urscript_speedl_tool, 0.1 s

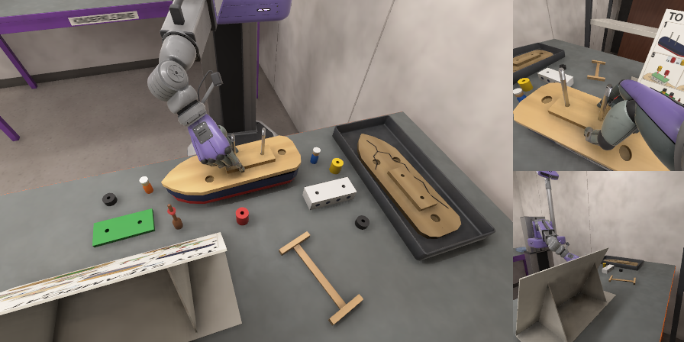R -40 491 423, 46 87 16, 33 0 -94, 21, tips 17 18 122, 15 77 123, 7 33 70, -8 28 65, -17 31 56. Base. Camera 574, 1 79 62, 100 -1 0

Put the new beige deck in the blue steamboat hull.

speedl(in_tool([-0.012, 0.003, 0.018, 0.00, 0.00, 0.00]), a=5)
rq_move(238)
set_thumb([0.000, 0.000, 0.000])
set_index([0.000, 0.000, 0.000])
set_middle([0.000, 0.000, 0.000])
set_ring([0.000, 0.000, 0.000])
set_little([0.000, 0.000, 0.000])
set_base([0.000, 0.000, 0.00])
